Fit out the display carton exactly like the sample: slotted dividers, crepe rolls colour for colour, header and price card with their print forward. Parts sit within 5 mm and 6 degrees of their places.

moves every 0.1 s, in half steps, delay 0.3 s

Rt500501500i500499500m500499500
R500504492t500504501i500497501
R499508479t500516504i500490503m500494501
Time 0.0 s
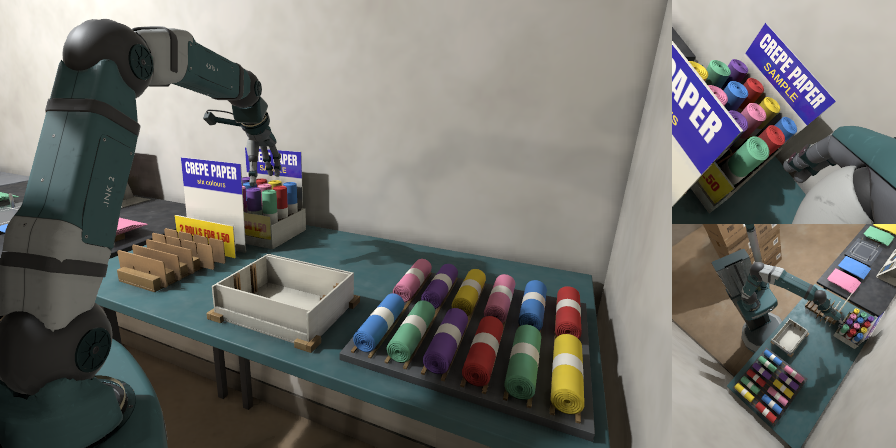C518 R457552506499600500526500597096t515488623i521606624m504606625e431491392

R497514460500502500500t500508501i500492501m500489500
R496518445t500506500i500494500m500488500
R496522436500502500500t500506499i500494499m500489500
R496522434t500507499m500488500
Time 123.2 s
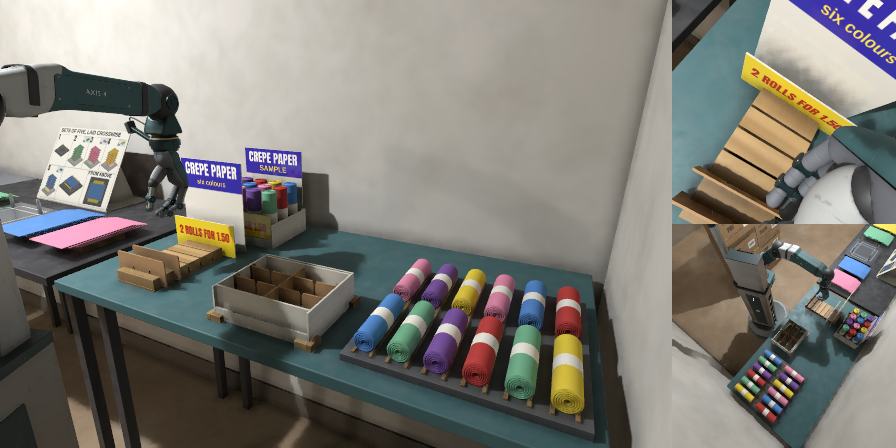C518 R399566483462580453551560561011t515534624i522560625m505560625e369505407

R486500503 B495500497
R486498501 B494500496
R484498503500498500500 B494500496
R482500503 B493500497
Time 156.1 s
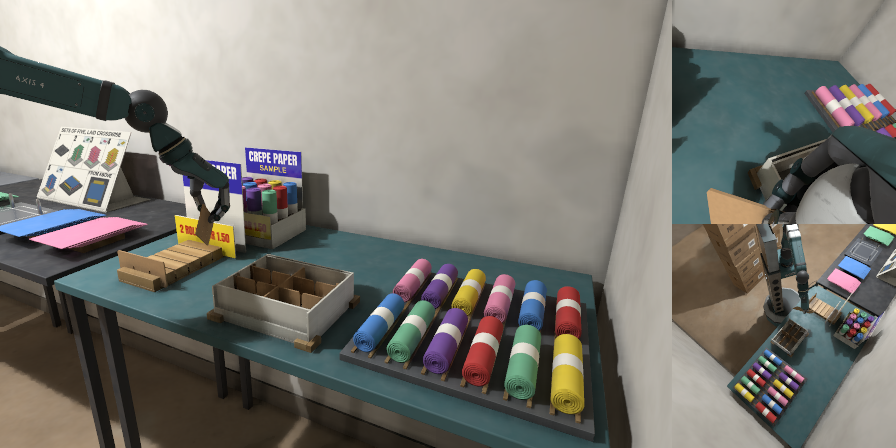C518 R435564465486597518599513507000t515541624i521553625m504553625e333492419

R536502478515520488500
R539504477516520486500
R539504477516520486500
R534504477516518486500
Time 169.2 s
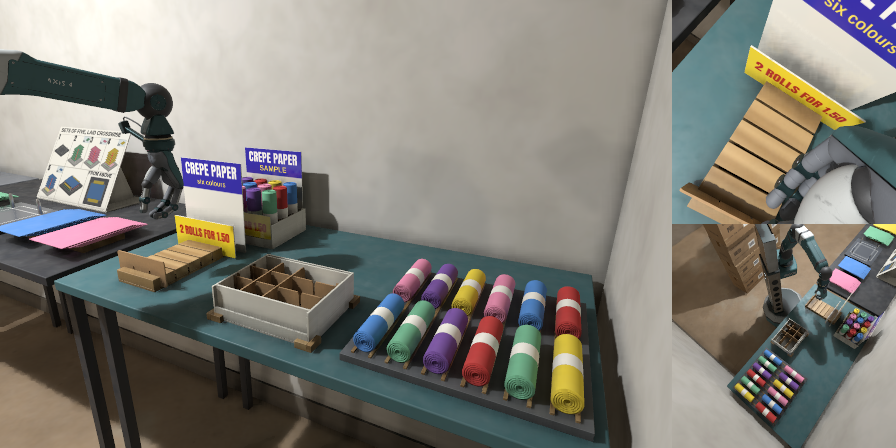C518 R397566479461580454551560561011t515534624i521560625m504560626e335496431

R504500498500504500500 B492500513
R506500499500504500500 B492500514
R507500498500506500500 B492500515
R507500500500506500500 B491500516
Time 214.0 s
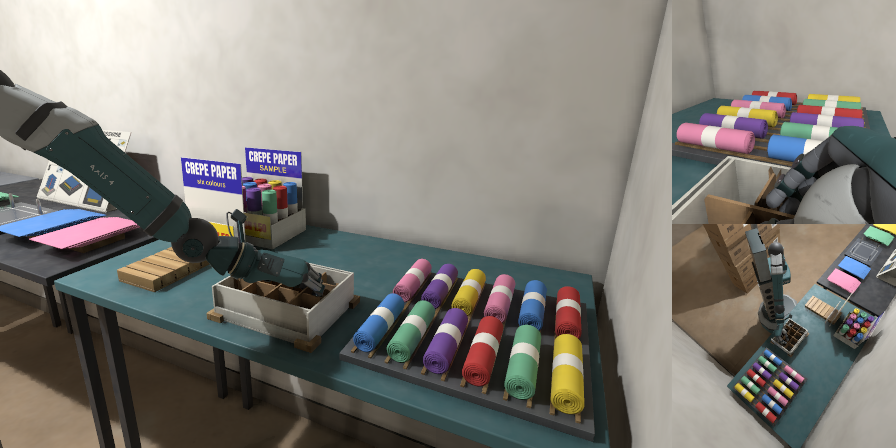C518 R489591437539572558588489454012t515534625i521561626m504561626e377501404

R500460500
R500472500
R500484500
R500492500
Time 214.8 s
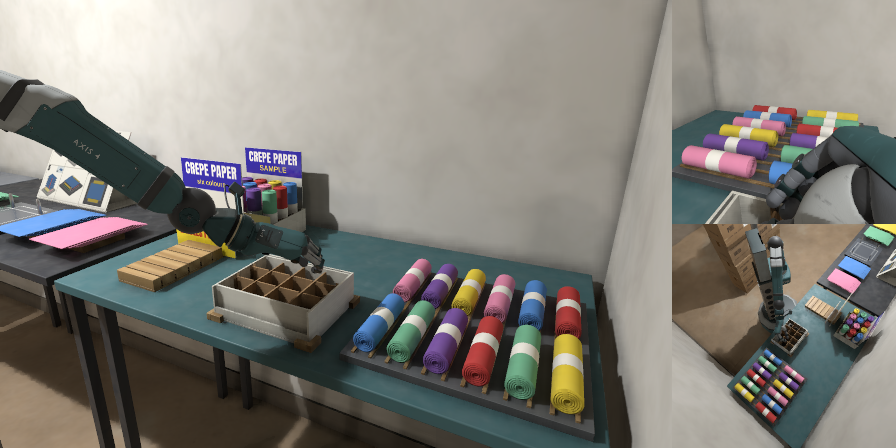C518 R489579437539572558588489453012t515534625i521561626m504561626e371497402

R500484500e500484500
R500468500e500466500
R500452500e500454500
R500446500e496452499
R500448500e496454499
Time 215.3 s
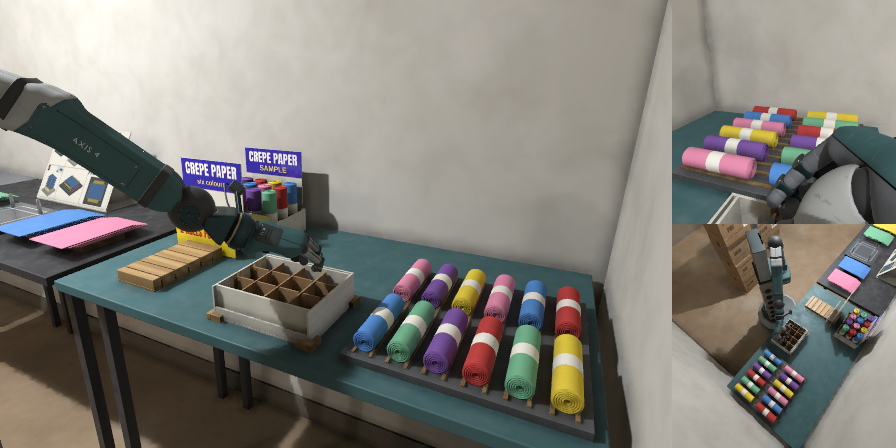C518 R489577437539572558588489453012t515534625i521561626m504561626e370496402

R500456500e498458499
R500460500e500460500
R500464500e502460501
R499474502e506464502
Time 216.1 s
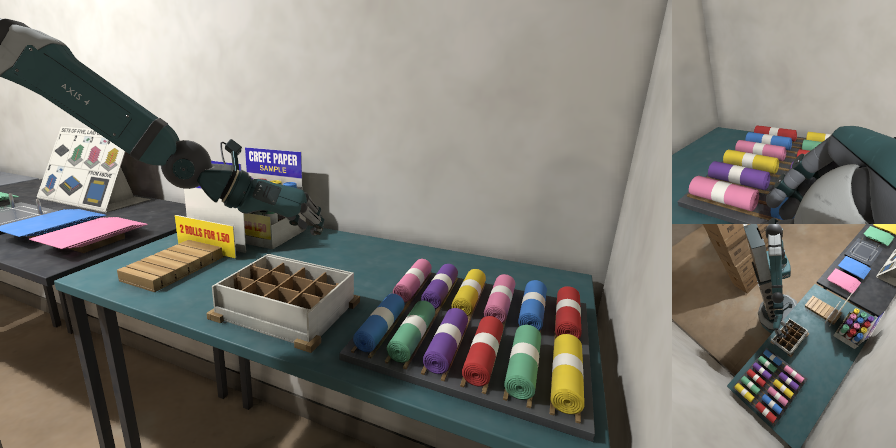C518 R489559437539572558588489454012t515534625i521561626m504561626e370478402

hold
R496498499497498505500t500499500
R490498501493496510500t500497500i500502500m500502500
R486498503489494517500
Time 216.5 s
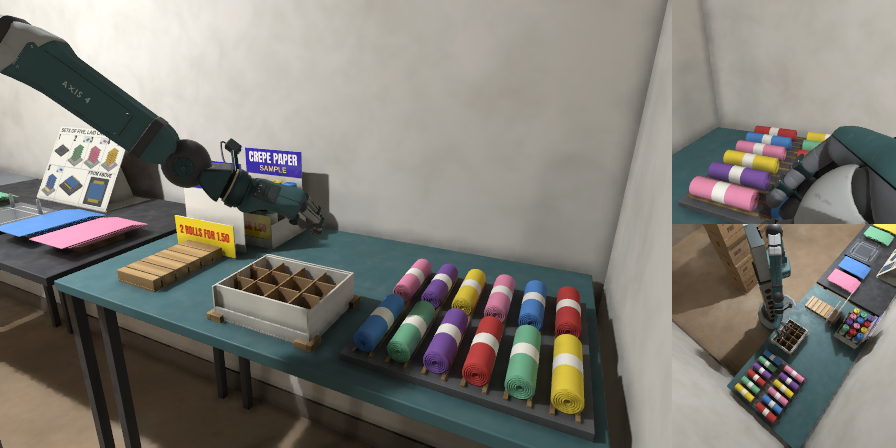C518 R489559437539572558588489454012t515534625i521561626m504561626e371477402

R483498503486494524500t500496500i500504500m500504500
R482496502487492527500
R482496502485492526500t500497500i500504500m500504500
R481498504485490526500i500502500
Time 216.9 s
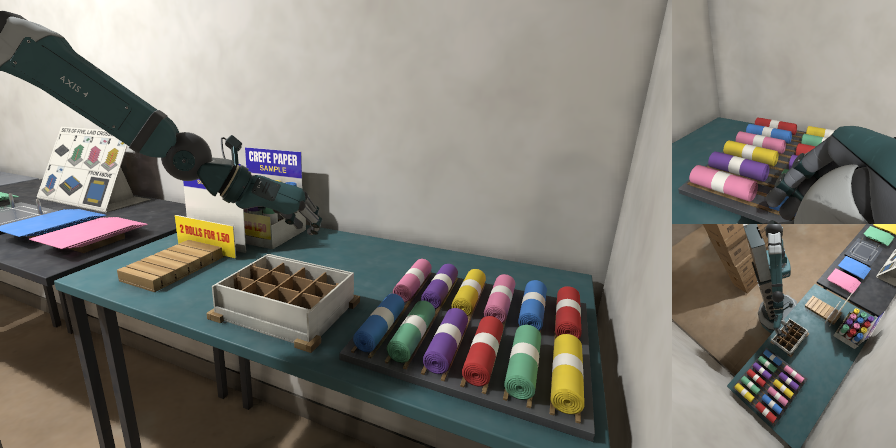C518 R487560437533577555590493456016t515531625i521562626m504562626e370477402

R479500503487490527500t500497500i500503500m500503500
R479498503487490527500
R479498503487490527500t500496500i500503500m500503500
R481500504487488527500
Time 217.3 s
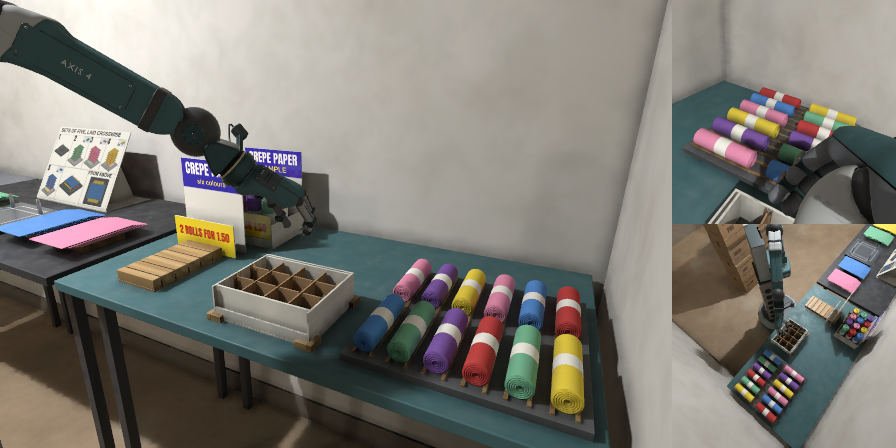C518 R482559437514587548592506461023t515528625i521566626m504566626e369476403

R482500502487488527500t500496500i500504500m500503500
R482500502489488527500
R479498503489488527500t500496500i500504500m500503500
R478500504489488527500i500502500
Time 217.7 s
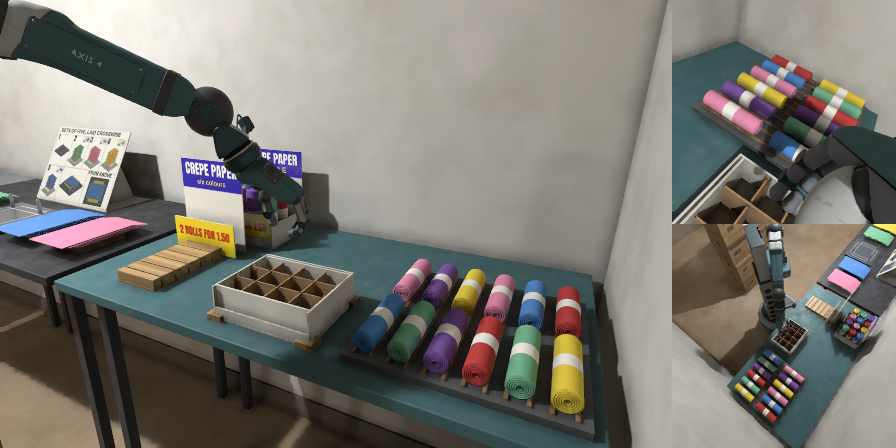C518 R477560437493592540592521467029t515525625i521569626m504569626e371478404

R479500505489488527500t500496500i500503500m500504500
R481502504491488528500
R479502503490488529500t500497500i500503500m500504500
R479502503491488528500
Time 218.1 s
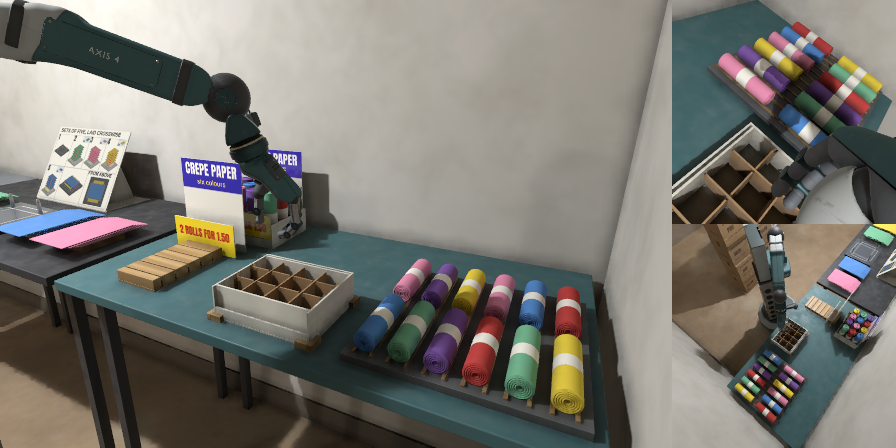C518 R472559437473591530589536473037t515521625i521573626m504572626e375481405

R481504504492488526500t500498500i500502500
R486504503493490522500
R492502502495492514500
R494500501497496508500
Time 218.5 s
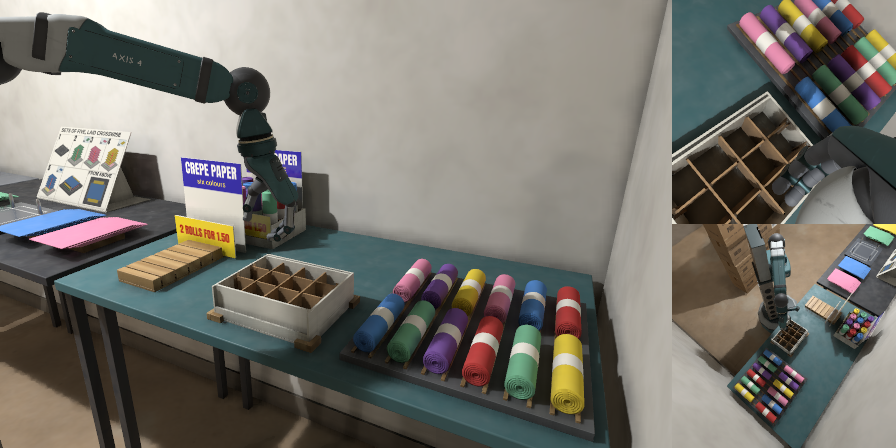C518 R467560438453585521583552477043t515518625i521576626m504576626e381487407

hold
hold
hold
hold
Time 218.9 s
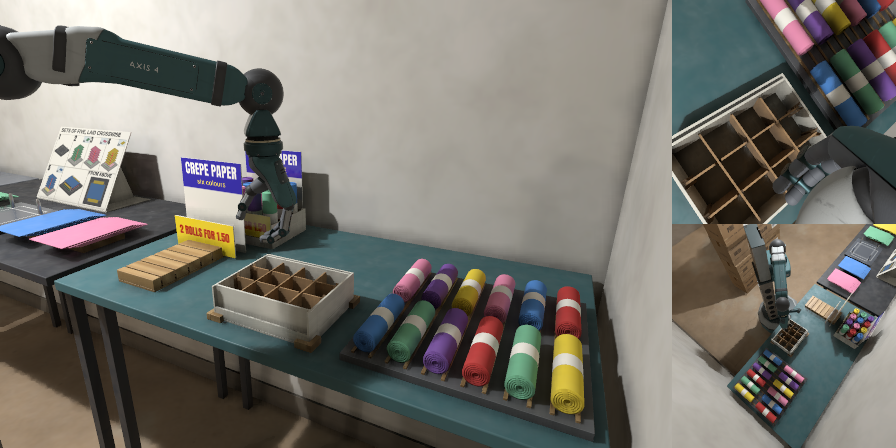C518 R464560438442580515578560480045t515517625i521577626m504577626e385491409

hold
B499500501
R499500502 B498500502
B497500503
R498500503500502500500 B496500504
R498500503 B496500505
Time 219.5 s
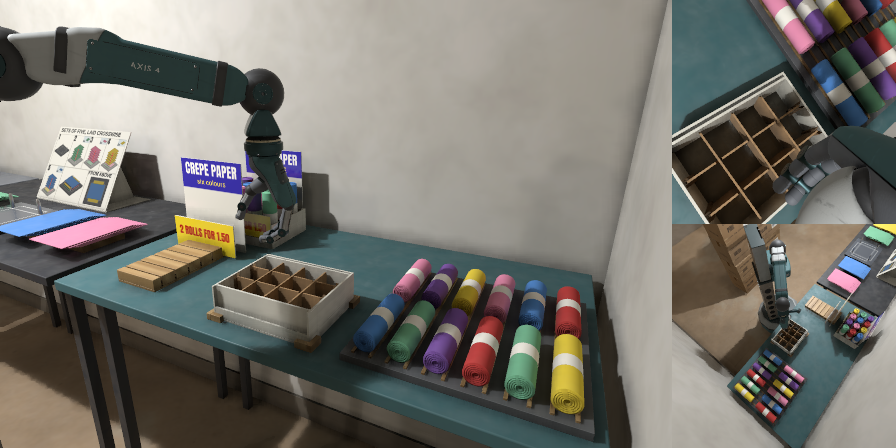C518 R464560438442580515577560479045t515517625i521577626m504577626e385491409

R496500502 B495500506
B494500506
R497500500500502500500 B494500506
B493500507
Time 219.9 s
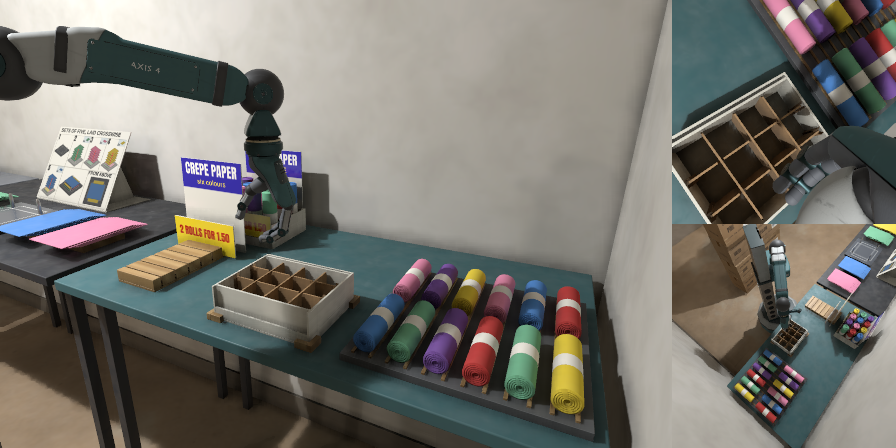C518 R464560439442580515577560480045t515517625i521577626m504577626e386491408

R496500502500504500500 B492500508
B492500509
R497498500500504500500 B492500509
B491500510
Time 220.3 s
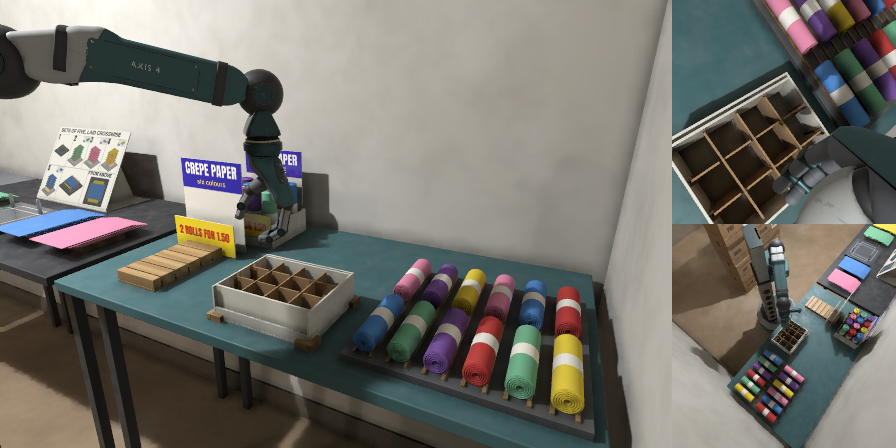C518 R463560439442580515577560480045t515517625i521577626m504577626e386491407

R497500500500504500500 B490500511
R498500499500504500500 B489500511
R497500500500504500500 B489500512
R497500500500504500500 B488500513
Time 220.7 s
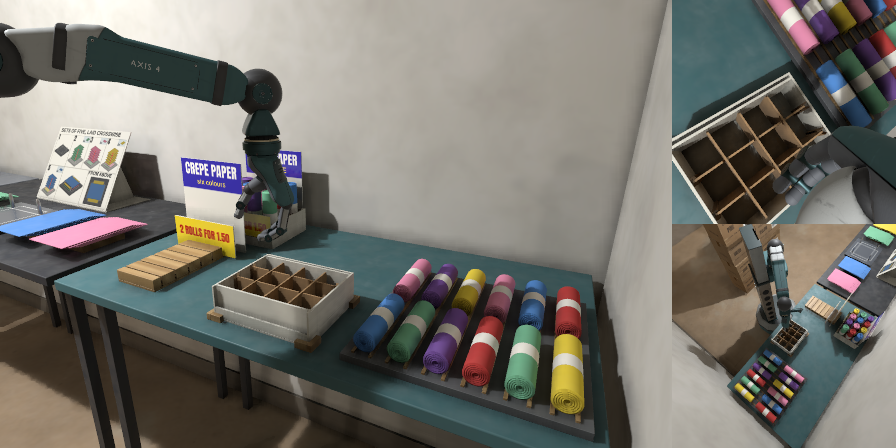C518 R463560440442580515577560480045t515517625i521577626m504577626e386490405

R496500499500504500500 B488500513
R497500497500504500500 B487500513
R497500497500506500500 B487500514
R497500500500506500500 B486500515
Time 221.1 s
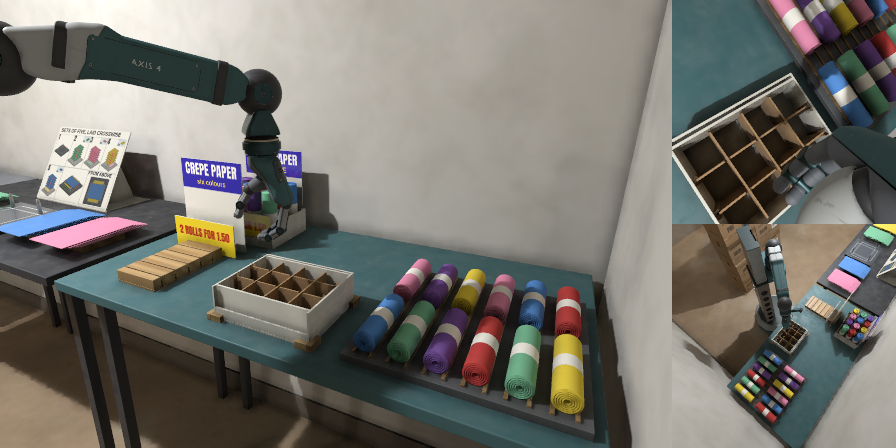C518 R462560440442580514578560481045t515517625i521577626m504577626e387489403

R496500499500506500500 B486500515
R496500499500506500500 B485500516
R497498497500506500500 B485500516
R497498497500506500500 B484500517
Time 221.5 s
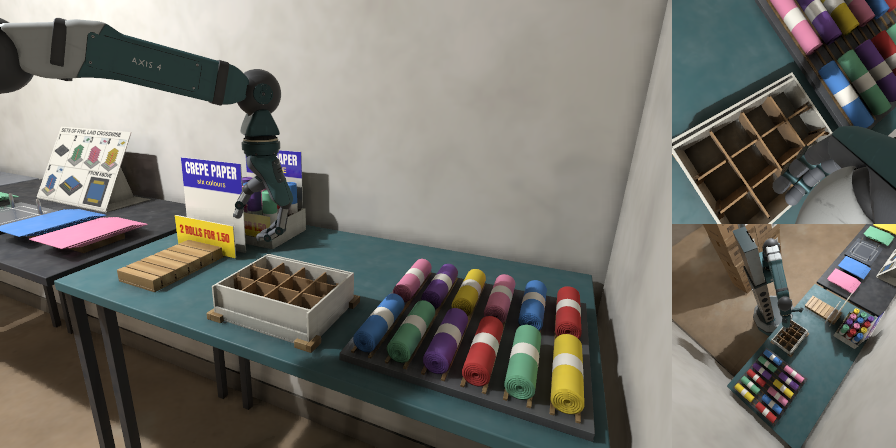C518 R462560441442580514578560481045t515517625i521577626m504577626e388488400

R497500497500506500500 B484500517
R497500497500506500500 B484500517
R497500497500506500500 B484500517
R497500497500508500500 B483500518
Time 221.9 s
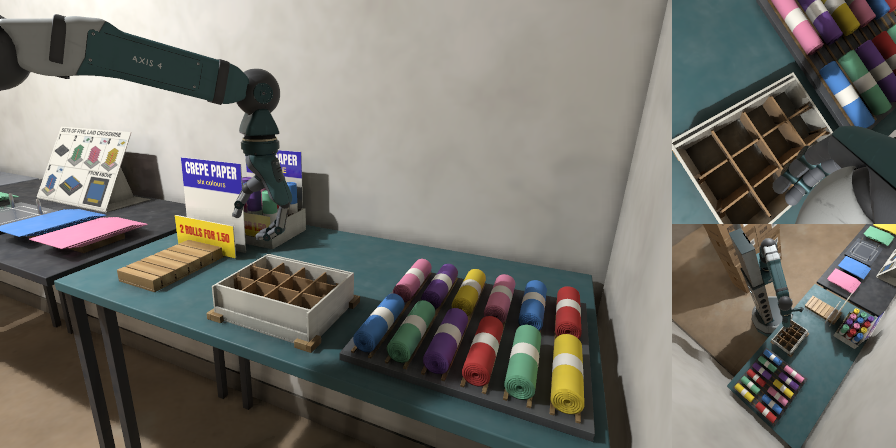C518 R462560441442580514578560481045t515517625i521577626m504577626e390487397

R497500497500508500500 B483500519
R497500497500506500500 B483500519
R496500498500506500500 B482500519
R496500496500508500500 B482500519
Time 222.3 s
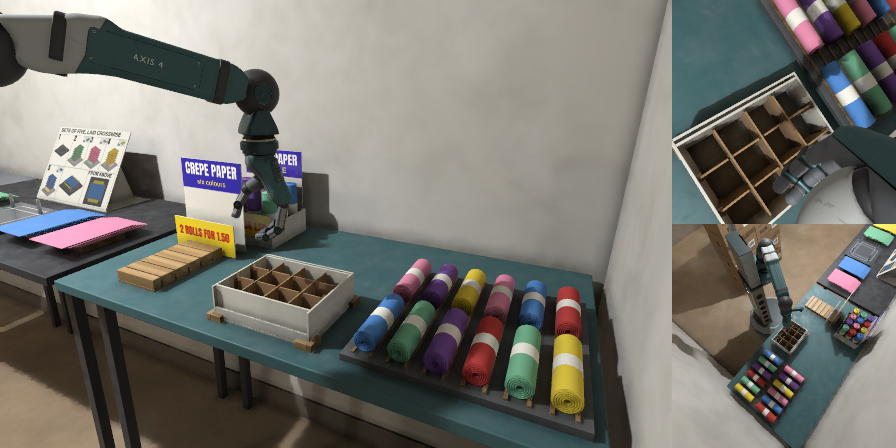C518 R461560441442580514578560481045t515517625i521577626m504577626e391486393

R498500494500508500500 B482500519
R497500497500508500500 B482500519
R496500498500506500500 B482500519
R496500495500506500500 B482499520
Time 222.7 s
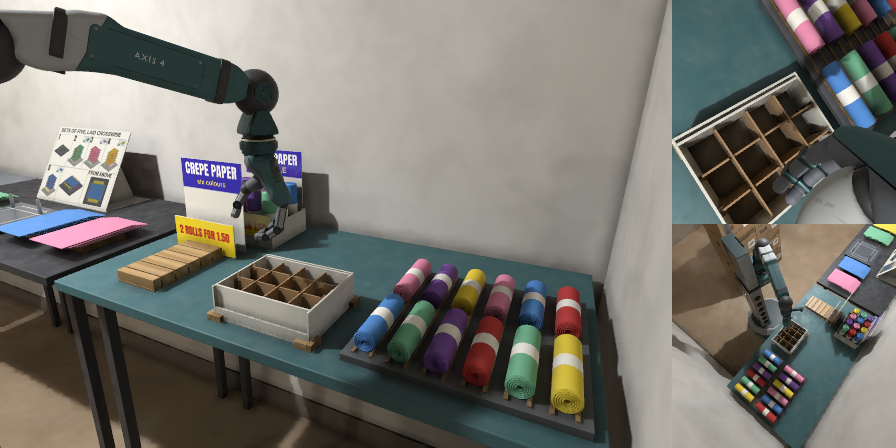C518 R461560441442580514578560481045t515517625i521577626m504577626e393485390

R496498495500508500500 B482499520
R498498497500508500500 B482499519
R501500494500508500500 B481500518
R498500494500508500500 B481500518
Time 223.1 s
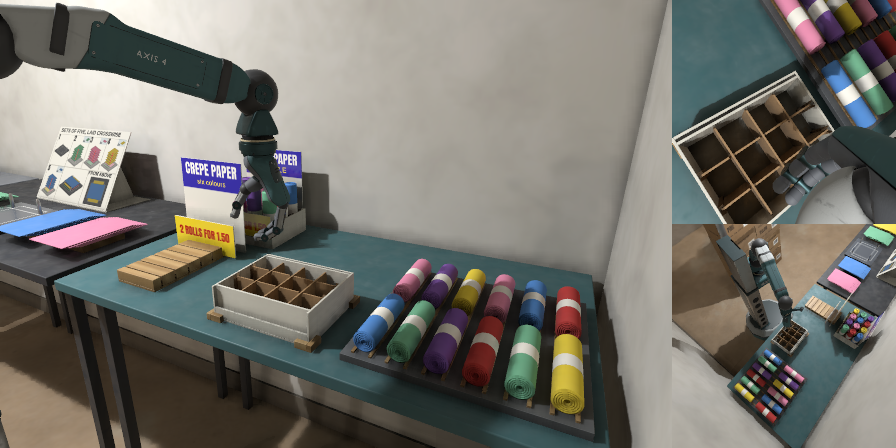C518 R461560441441580514578560482045t515517625i521577626m504577626e396484386

R498500494500508500500 B482500519
R495500496500508500500 B482499520
R496500498500508500500 B482499520
R498500497500508500500 B482499518
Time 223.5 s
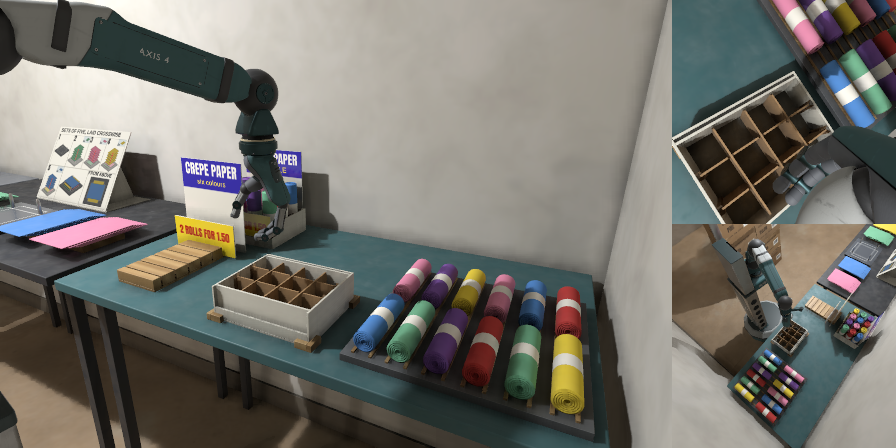C518 R461560440442580514578560481045t515517625i521577626m504577626e399483382

R499500494500508500500 B482500517
R499500494500508500500 B482500517
R501500493500506500500 B483500518
R498500496500506500500 B483499519
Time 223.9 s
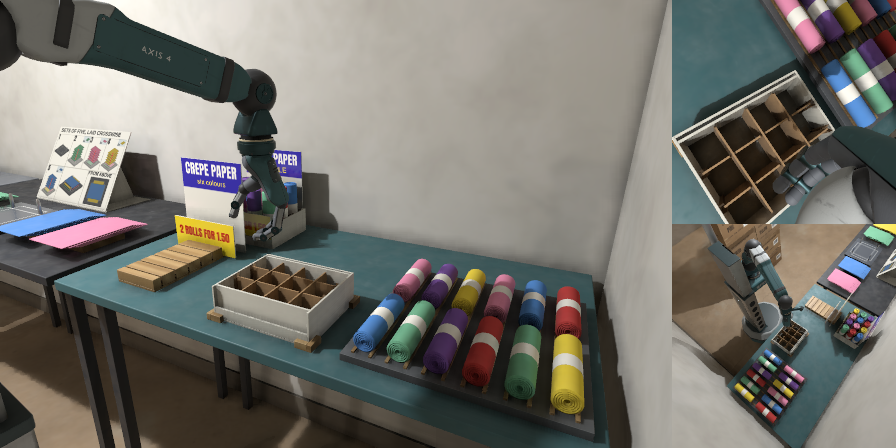C518 R460560441442580514578560481045t515517625i521577626m504577626e401482378

R496500497500506500500 B483499518
R498498496500508500500 B483500517
R501498493500508500500 B484500516
R499500494500508500500 B485500517
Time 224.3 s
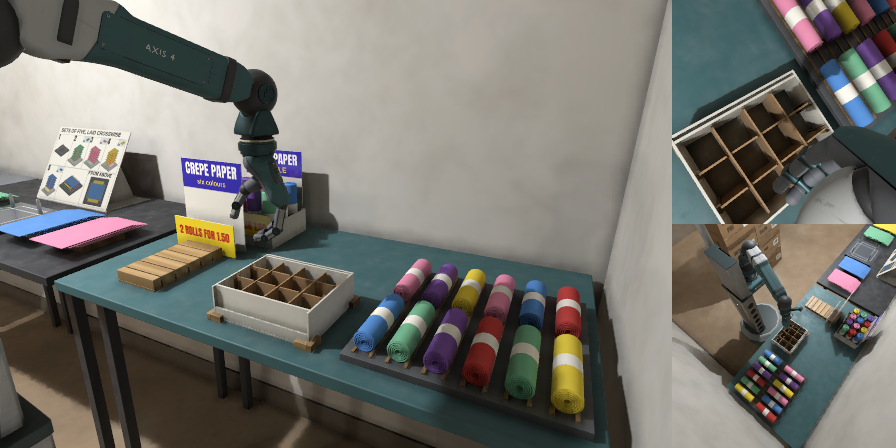C518 R460560440442580514578560482045t515517625i521577626m504577626e404481375

R498500496500506500500 B485499517
R498500496500506500500 B485500516
R500500496500506500500 B485500515
R501500493500508500500 B485500514
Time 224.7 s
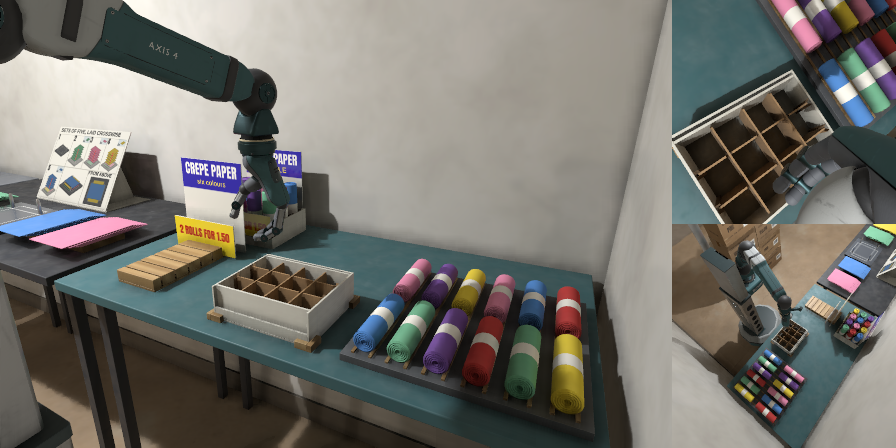C518 R461560440442580515578560481045t515517625i521577626m504577626e407481372

R500500496500506500500 B486500515
R499500496500506500500 B487500514
R499500496500506500500 B488500514
R499500496500506500500 B488500513
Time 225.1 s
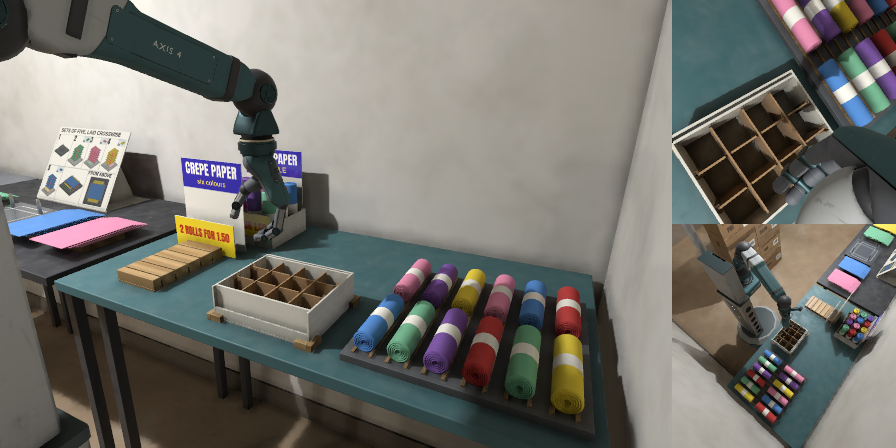C518 R461560439442580515578560481045t515517625i521577626m504577626e411480369

R501500496500506500500 B488500512
R501500496 B488500512
R501500496500504500500 B489500512
R501500497500506500500 B490500511
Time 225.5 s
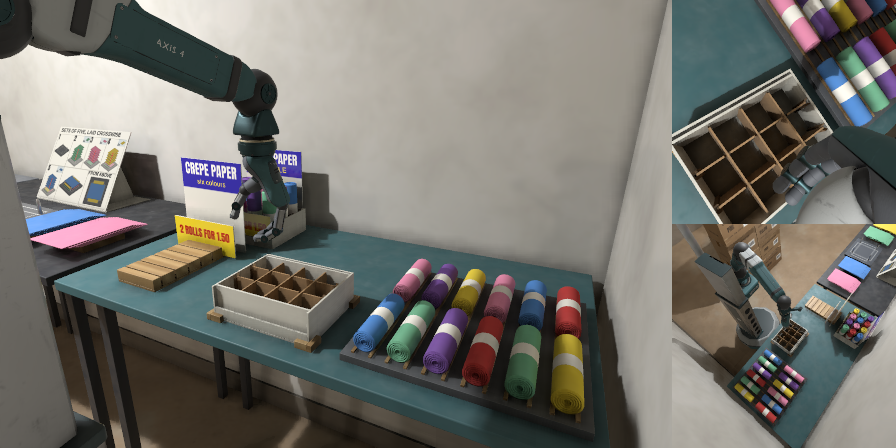C518 R461560439442580515578560481045t515517625i521577626m504577626e413479367

R501500497 B491500510
R501500496500504500500 B491500509
R501500496500504500500 B492500508
R503500497500504500500 B492500508
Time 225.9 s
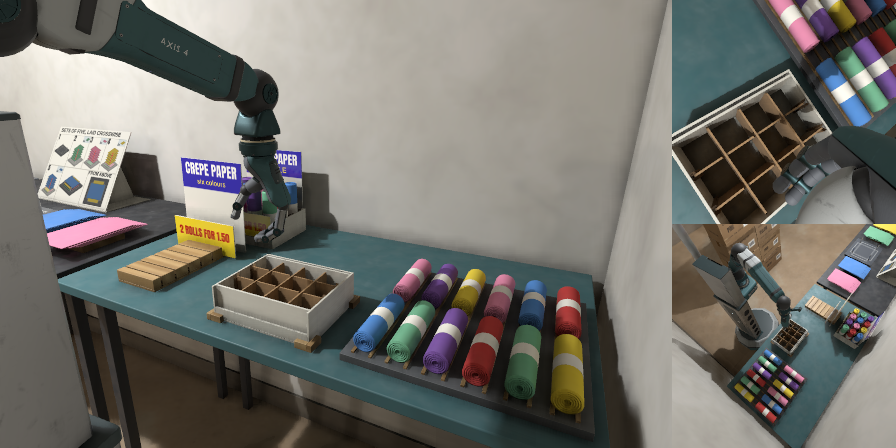C518 R462560439442580515578560480045t515517625i521577626m504577626e416479365

R501500498500504500500 B493500507
B494500507
R501498498500502500500 B495500506
R501498498500502500500 B495500505
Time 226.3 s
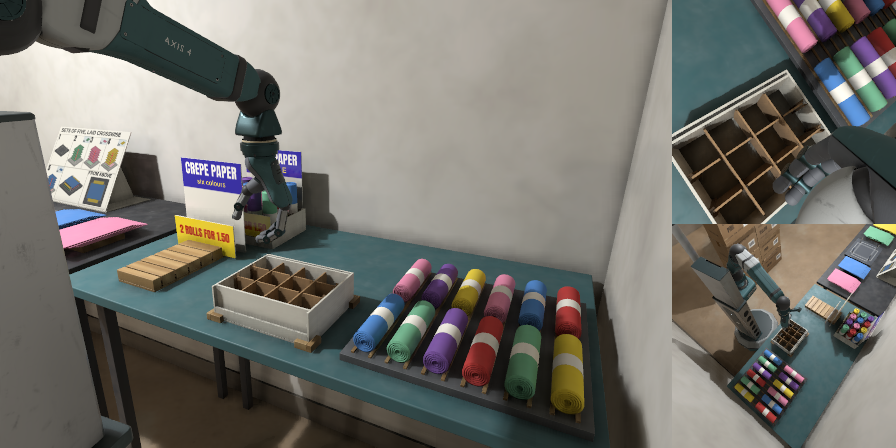C518 R462560438442580515577560480045t515517625i521577626m504577626e418478363

R503500497500504500500 B496500504
R503500497 B496500504
hold
R501500498 B498500502
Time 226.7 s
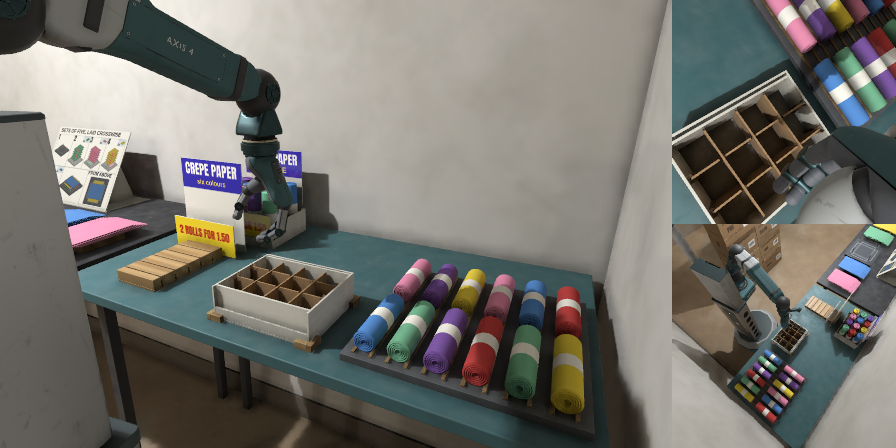C518 R463560438442580515577560480045t515517625i521577626m504577626e419478363

R503500497500502500500
hold
R502500501500500500500
R499500502500498500500
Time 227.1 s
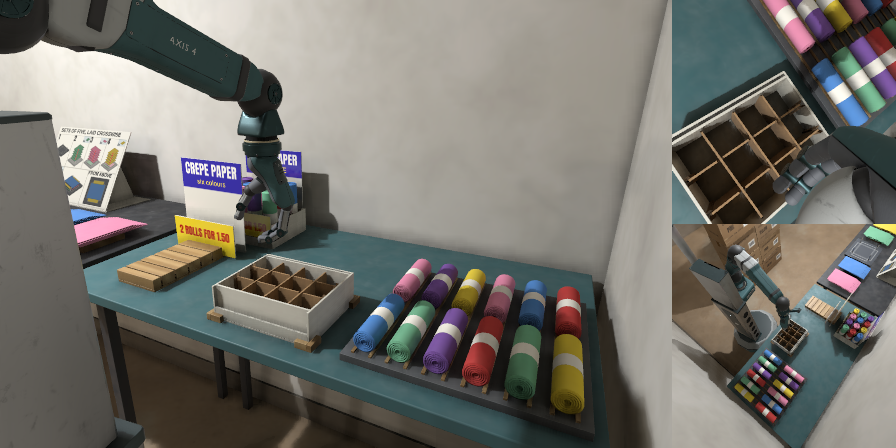C518 R463560438442580516577560480045t515517625i521577626m504577626e420478362

B499500498
R498500500 B499500496
R498500500 B500500494
R495500503500498500500 B500500493
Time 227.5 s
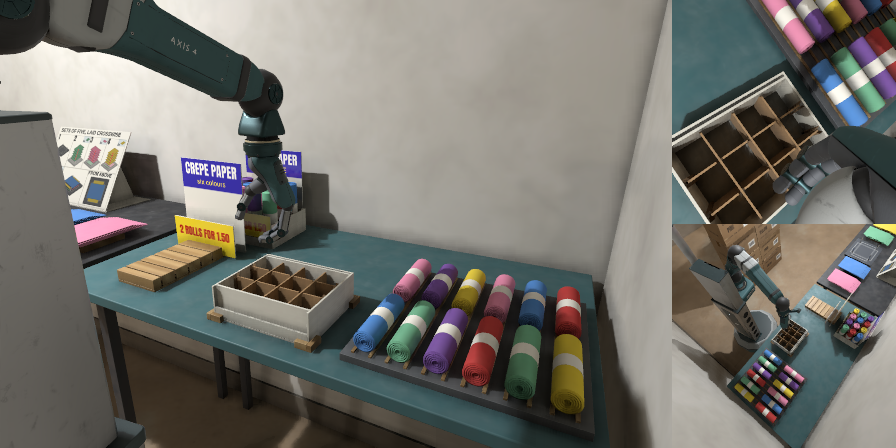C518 R464560438442580516577560480045t515517625i521577626m504577626e420478362

R491498505 B500500492
R491500505500498500500 B500500491
R489500505500498500500 B500500490
R485500506500496500500 B500500489
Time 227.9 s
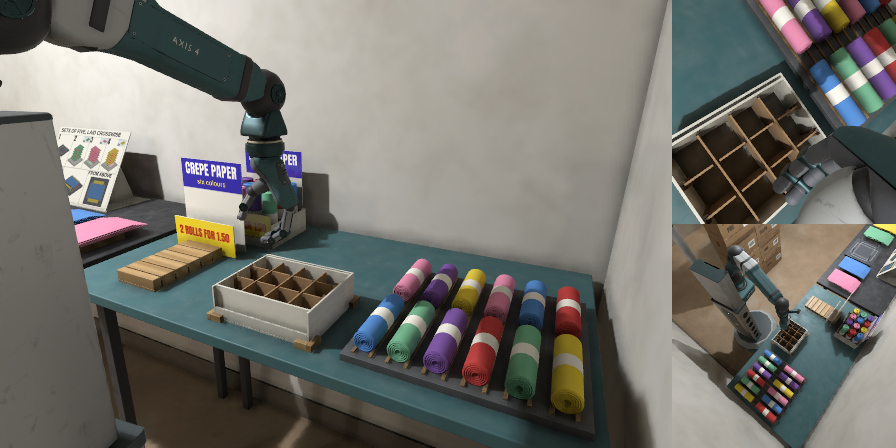C518 R465560437442580516577560479045t515517625i521577626m504577626e421478362

R484500509500496500500 B500500488
R482500510500496500500 B500500486
R480500510500496500500 B500500485
R480498511500494500500 B500500485
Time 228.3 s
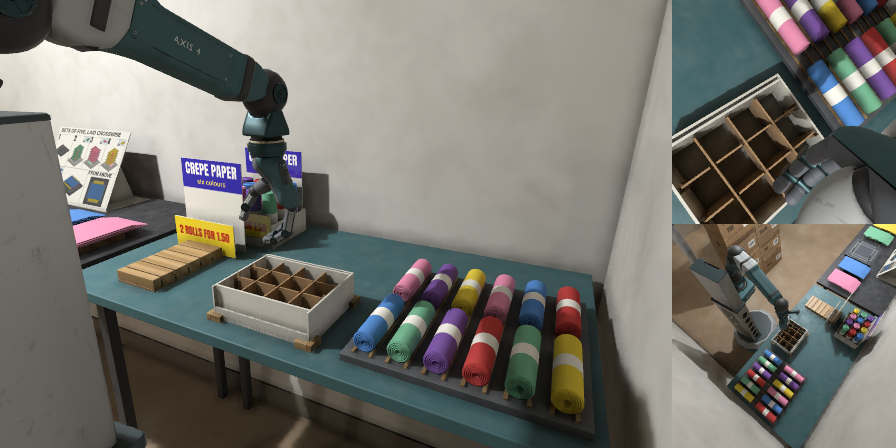C518 R466560437442580517577560478045t515517625i521577626m504577626e421478362

R477498512500494500500 B500500484
R475500513500494500500 B500500483
R472500512498494501500 B500500482
R473500512498494501500 B500500481
